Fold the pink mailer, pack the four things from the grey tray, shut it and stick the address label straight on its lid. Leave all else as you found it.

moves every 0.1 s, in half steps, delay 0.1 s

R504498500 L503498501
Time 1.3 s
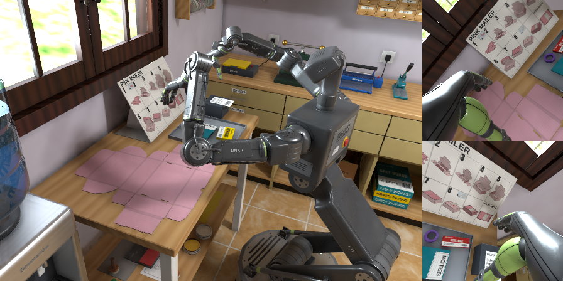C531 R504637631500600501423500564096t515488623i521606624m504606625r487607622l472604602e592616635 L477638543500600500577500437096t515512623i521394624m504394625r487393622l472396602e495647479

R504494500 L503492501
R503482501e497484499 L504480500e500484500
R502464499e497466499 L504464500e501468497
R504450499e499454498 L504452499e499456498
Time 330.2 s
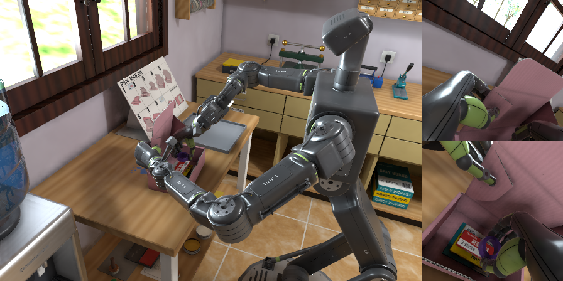C531 R480680520500600501404500529039t515519625i521573626m504573626r487567622l472569609e543616578 L457661507514532594595521478002t513460623i518444625m504444623r487445622l473443609e520640399

R492522502
R497512503t499512498m501495499
hold
Lt502474488m500507497
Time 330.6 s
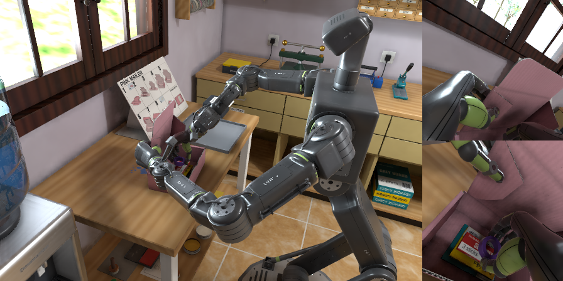C531 R478685520500600500404500528039t515519625i521573626m504573626r487567622l472569609e543619577 L457661507514532594595521478002t513460623i518444625m504444623r487445622l473443609e520640399

hold
hold
Rt502512498
hold
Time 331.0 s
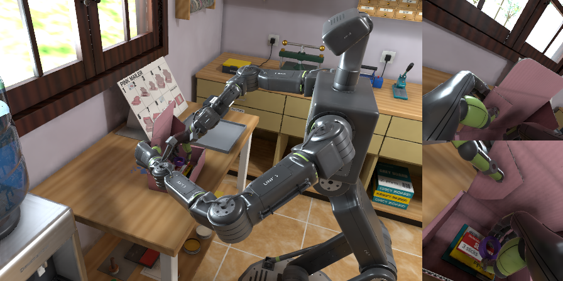C531 R478685520499600500404499528039t514519625i521573626m505573626r487567622l472569609e543619577 L457661507514532594595521478002t513460623i518444625m503444624r487445622l473443609e520640399

hold
hold
R503506503
R501516504
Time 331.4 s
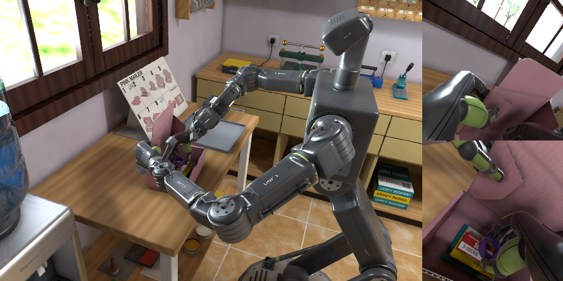C531 R478685520499600500404499528039t515519625i521573626m505573626r487567622l472569609e543619577 L457660507514532594595521478002t513460623i518444625m503444624r487445622l473443609e520640399

R501518502
R500514500e496502495
R501508502
R501504502
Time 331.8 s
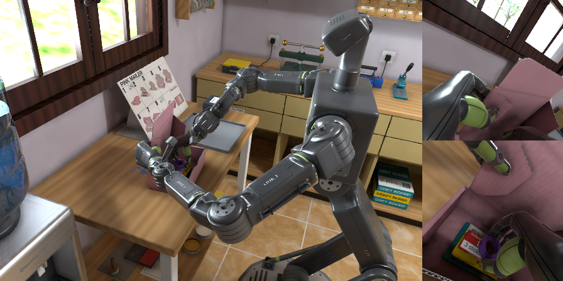C531 R477689520500600500404500528039t515519625i521573626m505573626r487567622l472569609e542621577 L457661507514532594595521478002t513460623i518444625m503444624r487445622l473443609e520640399

R502500501500500500500
hold
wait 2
Rt501506499i499496499m500497499
Rt501500500i500499500m500499500
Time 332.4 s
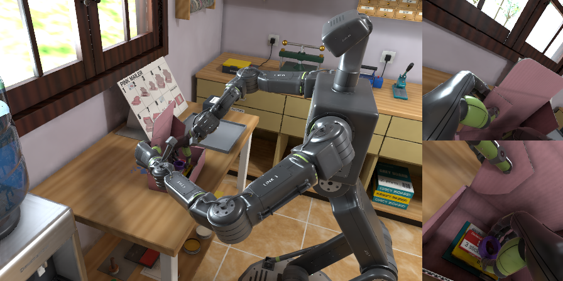C531 R478689520500600500404500528039t515519625i521573626m505573626r487567622l472569609e542621576 L457661507514532594595521478002t513460623i518444625m503444624r487445622l473443609e520640398

Rt500498500i500502500m500502500r500502500l500502500
Rt499496500i500505500m500505500r500505500l500505500
Rt499493500i500509500m500509500r500511500l500515500
Rt500495500i500506500m500507500r500511500
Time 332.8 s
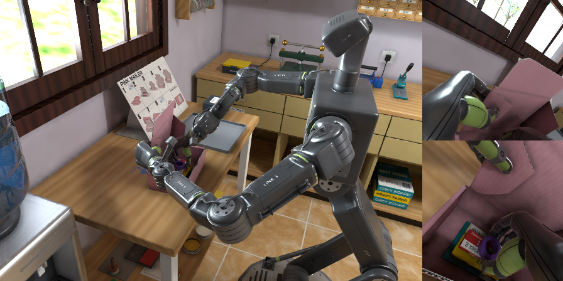C531 R478689520500600500404500528044t515516625i521576626m504575626r487570622l472571609e542621576 L457661507514532594595521478002t513460623i518444625m503444624r487445622l473443609e520640398

Rm500503500r500509500l500507500
Rl500502500
R502494501t500501500
R502486501
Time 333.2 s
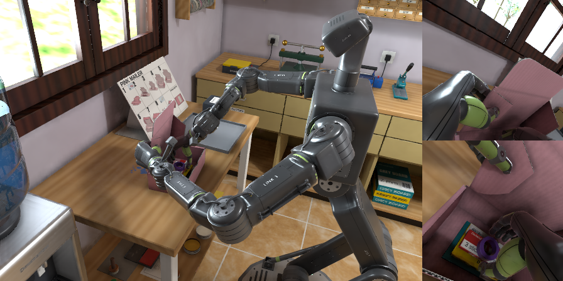C531 R477689520500600500404500528055t515511625i521582626m504582626r487581622l472584609e542621576 L457661507514532594595521478002t513460623i518444625m503444624r487445622l473443609e520640398

R502474501
R506462500
R515452496501498502500
R531446491502498506500
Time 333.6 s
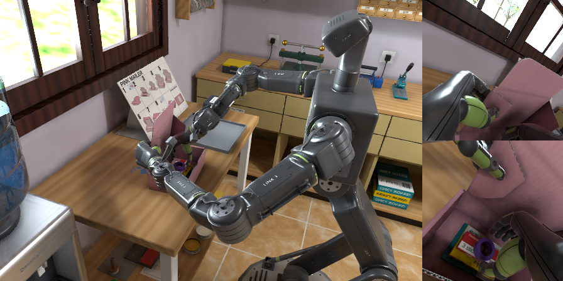C531 R478684520500600500404500528054t515512625i521582626m504582626r487582622l472584609e543619577 L457661507514532594595521478002t513460623i518444625m503444624r487445622l473443609e520640398

R549444488502498508500
R558442485502498508500e506466515
R562442484502496506500
R562444484
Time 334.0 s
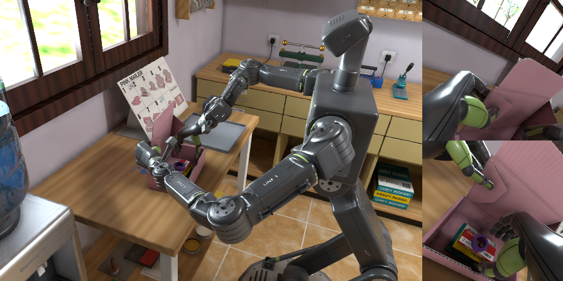C531 R487673518494600502404494526054t515512625i521582626m504582626r487582622l472584609e544613581 L457661507514532594595521478002t513460623i518444625m503444624r487445622l473443609e520640399

R563448486501498502500
R561446488501498502500e506466505
R559448489501498502500
R561448488502498501500
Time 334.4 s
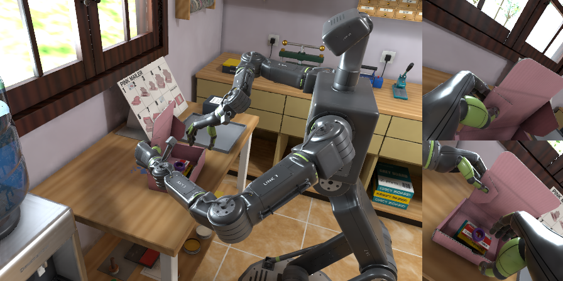C531 R499661515491600502403491524054t515512625i521582626m504582626r487582622l472584609e545606583 L457661507514532594595521478002t513460623i518444625m503444624r487445622l473443609e519641398

R555452488501498502500
R545468491500498500500
R530482495
R514490498
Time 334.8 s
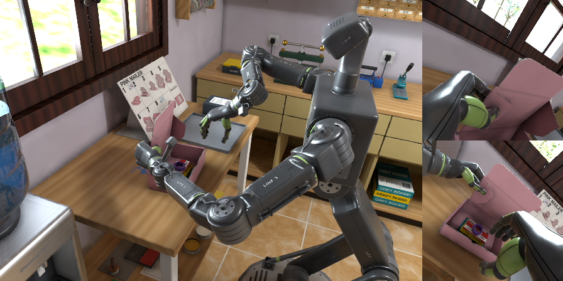C531 R511652512489599502403489523054t515512625i521582626m504582626r487582622l472584609e545601582 L457661507514532594595521478002t513460623i518444625m503444624r487445622l473443609e519641398

hold
hold
hold
L506504498502502506500
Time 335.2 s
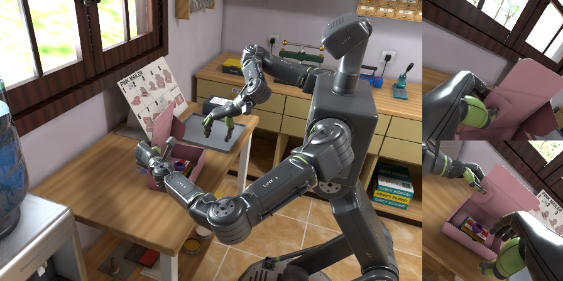C531 R512651512490599503403490523054t515512625i521582626m504582626r487582622l472584609e545600582 L457661507514532594595521478002t513460623i518444625m503444624r487445622l473443609e519641398

L513506496503504512500
R502498501501500502500 L522506496503506518500
L526508495504506522500
L526510495505506524500
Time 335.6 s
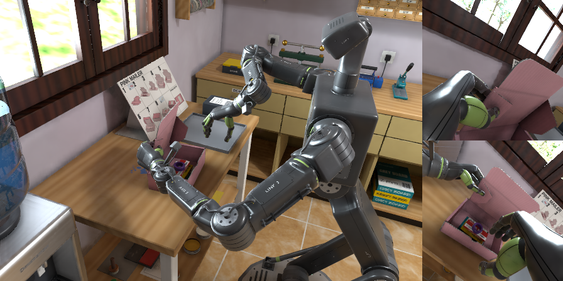C531 R512651512489599503403489523054t515512625i521582626m504582626r487582622l472584609e545600582 L460661506514531594592531476002t513460623i518444625m503444624r487445622l473443609e522646398

L526512495503506526500
L525514493503508526500e532538511
L525516493503508526500
L523516493503506524500
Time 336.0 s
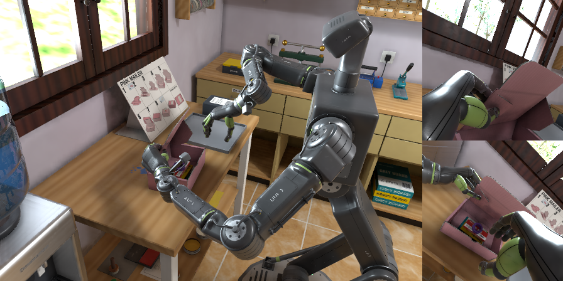C531 R512651512489599503403489523054t515512625i521582626m504582626r487582622l472584609e545600582 L465663505513531594583549472002t513461623i518444625m503444624r487445622l473443609e528655399

L525518493501506525500
L523520493501506525500
L521520494501506525500
L519520494499504525500
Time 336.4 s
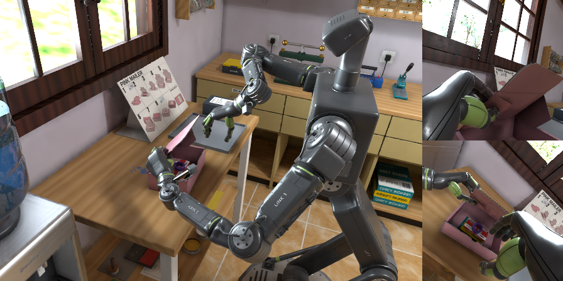C531 R512651512489599503403489523054t515512625i521582626m504582626r487582622l472584609e545599582 L469667504512532594571564470002t513461623i518444624m503444623r487445622l473443609e533661400

L519520494499504525500
L515518494500504521500
L509516495500502515500
L505510496
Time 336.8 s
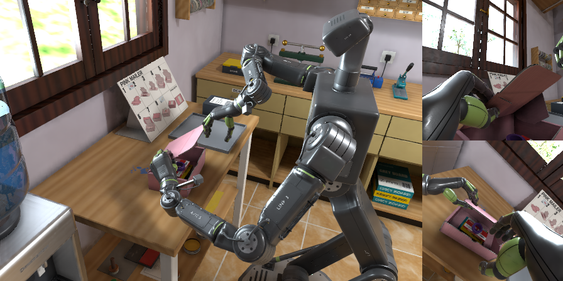C531 R512651512489599503403489523054t515512625i521582626m504582626r487582622l472584609e545599582 L472670503509533594558575468002t513461623i518445624m503444623r487445622l473443609e537665402

hold
hold
R492482500t500494500i500506500m500506500r500506500l500505500
R481464499499500502500t500482500i500517500m500518500r500518500l500515496
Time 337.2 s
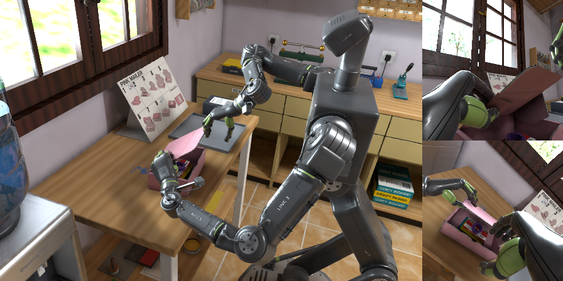C531 R512651512489599503403489523055t515512625i521582626m504582626r487582622l472585609e545599582 L473671503508533594557576468002t513461623i518445624m503444623r487445622l473443609e538666403

R464460498497500503500t500480499i500520499m500522499r500521499l500516494
R448468499497498503500t500484498m500515499l501509496 Lt502473487i502516494m501506498
R433480499497498503500t500493499i500506499l500506497
R425490499497500505500e495502491 Li500514494m501506497
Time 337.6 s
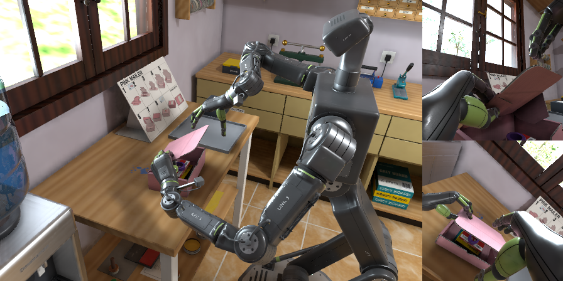C531 R502643512488599501403488522096t515491624i521603625m504604625r487604621l472601604e546597582 L473671503508533594557576468002t514461623i522445625m504444624r487445622l473443609e538666403

R423498500497500505500 Li497509496r501506497
R423500502497500503500
R427512507 Li499512495
R435528506499500502500e490520488 Lt502472486i499515494m500508496r501505498
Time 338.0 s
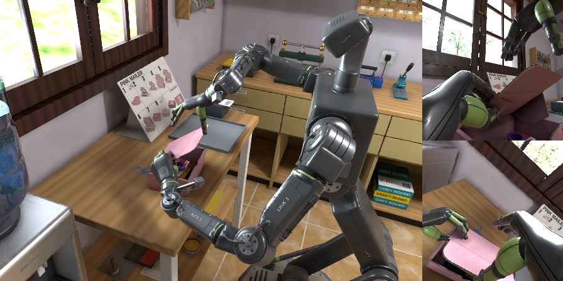C531 R485643512486599499403487522096t515490624i521604625m504604625r487604621l472603603e544598579 L473671502508533594557576468002t514461623i521444625m504444623r487445622l473443609e537667402

R452536506
R468532503 Lt502471486i498513495m500508497
R486520502
R498506501
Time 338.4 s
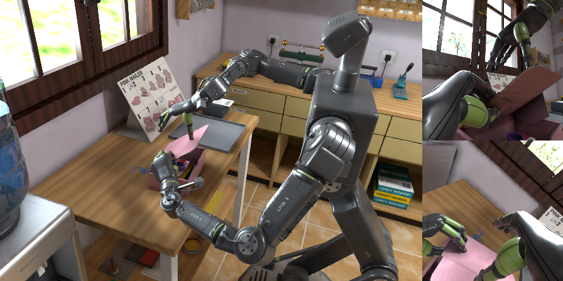C531 R475650512486599499404486522096t515490624i521604625m504604625r487604621l472603603e542603576 L473671502508533594557576468002t514461623i521444625m503444624r487445622l473443609e537667402

Li499514494m501507497
hold
hold
R506504500 L502502499498500501500
R514512498
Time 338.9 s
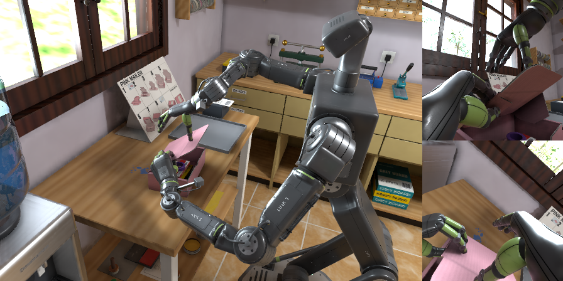C531 R475651512485599499404486522096t515490624i521604625m504604625r487604621l472603603e542603576 L473671502508533594557576468002t514461623i522444625m504444624r487445622l473443609e537667402

R518516497501500502500 L502504499499500502500
R520516496500500506500
R520516496500500508500 L502502499
R518518497502500508500 L502502499499500502500
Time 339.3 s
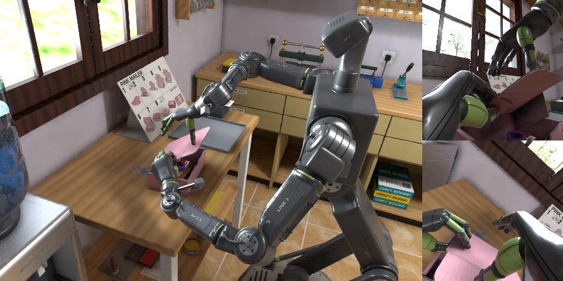C531 R478654511482598499404483523096t515491624i521604625m504604625r487604621l472603603e542605577 L473671502508533594556577468002t514461624i522445625m504444624r487444622l473443609e538667403

R516522497502500506500t500498499 Li498512496m500508497
R514526498502500506500
R511526501502500508500t500497499e498510499 L500494500501500502500
R509526502502498508500 L502494499t505469485i500511495m501507497e499496504
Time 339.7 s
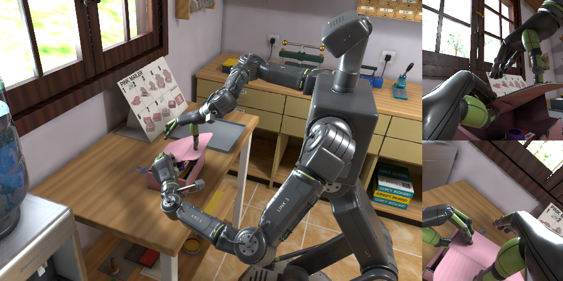C531 R480659511478597500405478523096t517490624i521604625m504604625r487604621l472603603e542608578 L473673502508534594554577467003t512463624i521447625m503445624r487444622l473443609e538667403

R505526503502498508500 L502492499501500502500
R503532503504500505500t497500500 Li499508497l504501500
R503516503t496502500 L502488499i499504498r501507497
R503510503501500504500 Ll502501499
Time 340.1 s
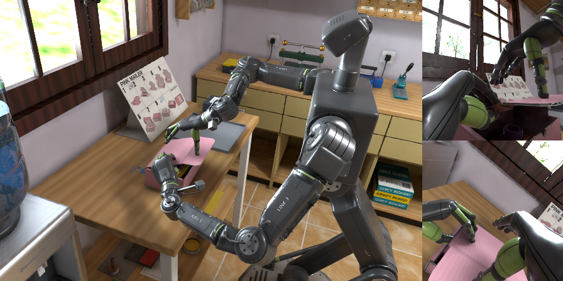C531 R481663511474597501406475522096t517486622i521604625m504604625r487604621l472603603e542611577 L473673502507534594553578468003t511465624i521450624m503445624r487442623l475442609e538667403

Rt496504501 L502494499t508466484l499500499
Rt496505501 Lm501507496l498499500
Rt496506501 Lt509466484l498499500
Rt496506501
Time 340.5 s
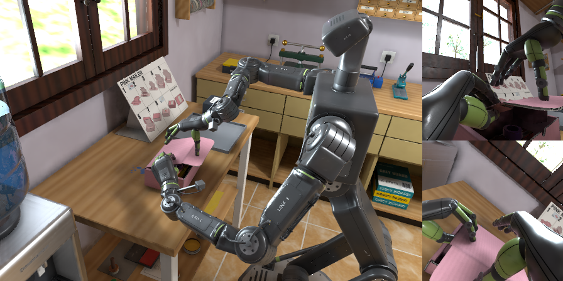C531 R481663511474596500406474522096t516486622i521604625m504604625r487604621l472603603e542611578 L473673502507534594553579468003t511464624i522449624m504445624r487442622l475442608e538667403

Rt496507501 Ll499500500
Rt497507501 Lt509466483m500508496l499499500
Rt497506501 Lt510466483
hold
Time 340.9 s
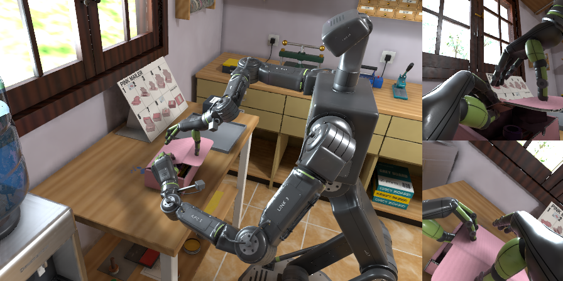C531 R481664511474596500406474522096t514490623i521604625m504604625r487604621l472603603e542611578 L473672502507534594553578468003t511464624i522449624m503444624r487442622l473441608e538667403

Lm501507496
hold
R499504504502500501500t499504500 Lt511466483
R497508505501500496500
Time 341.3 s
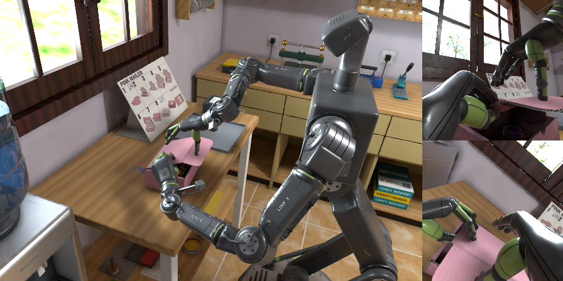C531 R481664511474597500406474522096t514490623i521604625m504604625r487604621l472603603e542611578 L473672502507534594553579468003t512464624i522448624m504444624r487442622l473440608e538667403

R495510504499500490500
R493514504499500482500t499504501e496496493
R493516504497500476500t500504501
R495518504496500472500 Lt511466483
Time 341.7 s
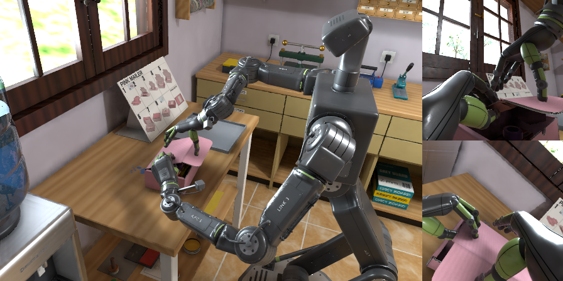C531 R480666511486599499403486522096t514490623i521604625m504604625r487604621l472603603e542611577 L473672502507534594553579468003t512464624i522448624m504444624r487443622l473440608e538667403

R497518503496500472500 Lm501508497
R499518502497500476500t501505501 L504492501
R501518502498500480500 L505490503
R502518501498500486500 L505488503m500508496
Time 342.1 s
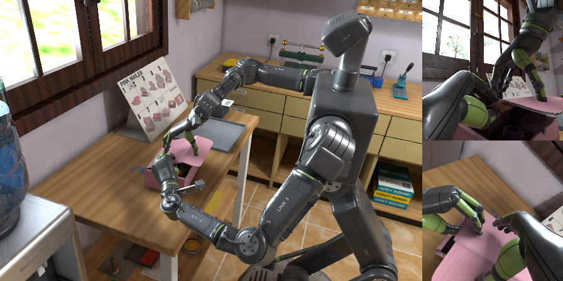C531 R480669511506600496403507522096t514490623i521604625m504604625r487604621l472603603e541611574 L473672502507534594553578468003t513464624i522448624m504444624r487442622l473440608e538667403

R504516501500500492500 L502486501t511466483
R504514501500500494500 L502486499i499504499
R506512500 L502486499t513465482
R506514500t502504502 L502486499
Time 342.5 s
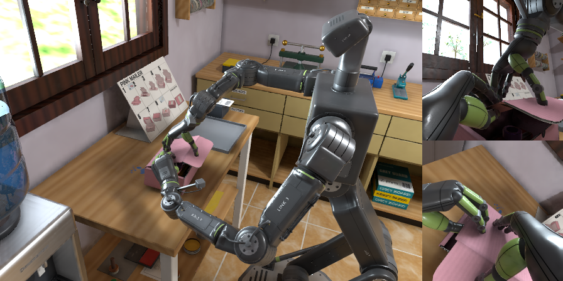C531 R480670511514599495404515522096t513491623i521604625m505605625r487604621l472603603e540612573 L473671502507534594553578468003t512464624i521448624m504445624r487442622l473440608e538667403

R507512502500500500500
R507512502m499500501 Lm500507496r500507497l503500500
Rt504504501
Rt503505502i500496501m499495501r500497500l500497502 Ll499499500
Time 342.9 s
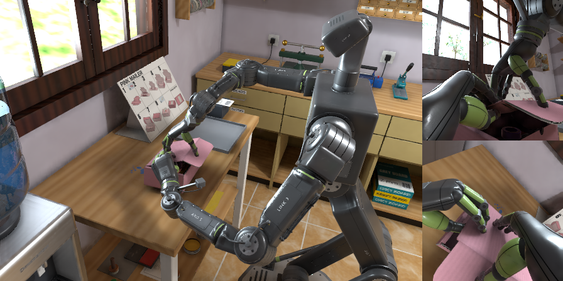C531 R481670511514599495404515522096t513491623i521604625m505605625r487604621l472603603e540612573 L474671502507534594553578468003t512465624i521449624m503445624r487442622l475440608e538666402

R502514501499500496500t502509503i500497501m500497501 Lm501506497l497498500
R501516502498500492500t502515503i500494501m500495500 L502490499t514464481
R502518501500500492500t502522503i499492502m500495500
R502520501499502490500t502529503i499489503m500493501
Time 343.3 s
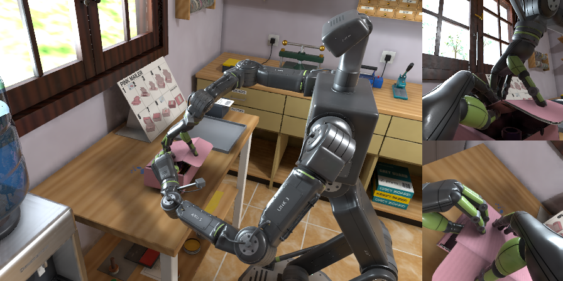C531 R480670511517598494404518521096t514491624i521602625m505603625r487602621l472600605e540612572 L473671502507534594553578468003t512465624i521449624m504445624r486443622l473438608e538666402

R501520504499502490500t502527502r500497501l500498501 L502490501t514464481m501506497r501506498
R501522504499500490500t503517502i500494502m499496502 L503488503i499505498
Rt503506501i500499500m499499501e498506492 Li499507497r501502499
R509520502498502492500t503500500i500502499m499502500 Lt512464481i499508497m500505497
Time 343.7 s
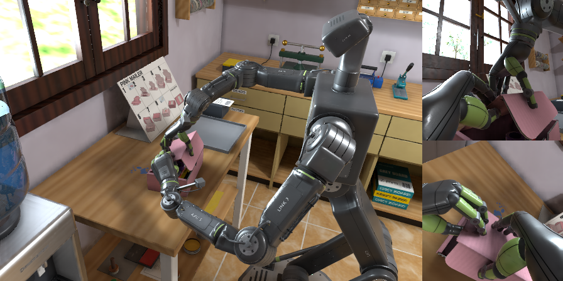C531 R479670511521598494405522521081t512503626i521597627m504600625r487599622l472599605e539613571 L473670502507534594554578468002t515464624i521447625m504447623r487447620l472438608e538666402

Rm500501500 Lt504467484i499515493m500504499r501502500
Lr501501500
Rt503503501i500503499
R509520502500500494500t503502501i500504499m500501500 L501494502i499513493r500501500
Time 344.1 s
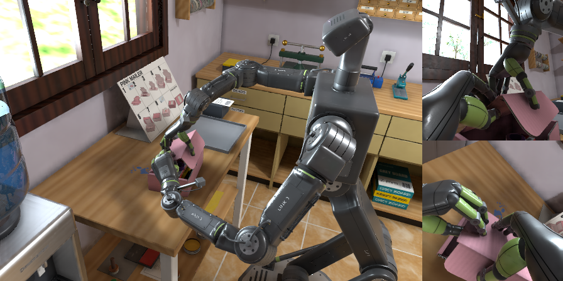C531 R479670511521598493405522522087t512498625i521597627m504602625r487599622l472598605e539612571 L474670502507534594554578468002t513465624i521448624m504448623r488448620l472438608e538666402

Rt503501501 Lt507466484i499513494
Rt502503500
Rt502508501i500499500m500498501
hold
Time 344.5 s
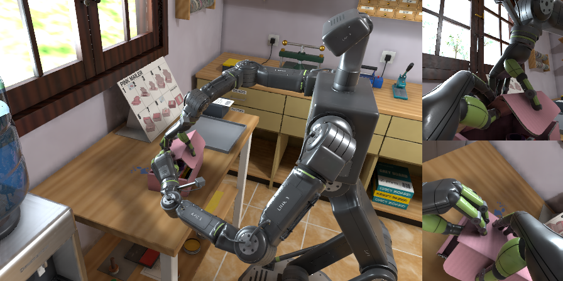C531 R479671511521598494405522521093t514495624i521602626m504604624r487599622l472598605e539612570 L473670502507534594554578468002t513465624i521448624m504448623r488449621l472438608e538666402

R509518502499500498500
R509518502501500502500 Lt507466483r500502499
R508518500501500504500
R506518500502500506500
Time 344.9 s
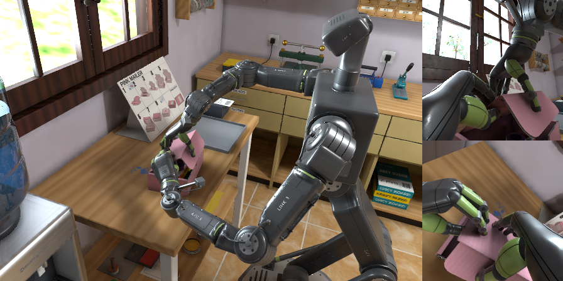C531 R479671511518598494404519521090t514496624i521600626m504603625r487599622l472598605e539612571 L473670502507534594554578468002t513465624i521448624m504448623r488449620l472438608e538666402

R506518500502500506500 L502496501
R507518502502500506500
R505518503502500506500 L502496501
R502516501502500506500
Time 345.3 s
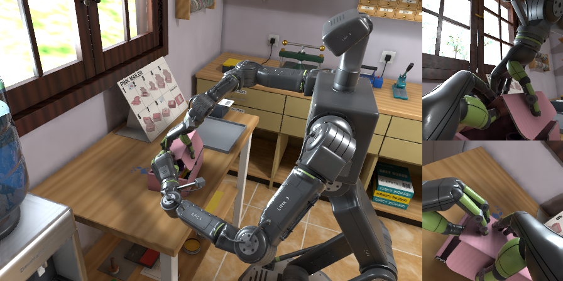C531 R479672511511599496403511522089t514497624i521599626m504602625r487599622l472598605e540613572 L473670502507534594554578468002t513465624i521448624m504448623r488449620l472438608e538666402

R502516501501500504500
hold
R505512503
hold
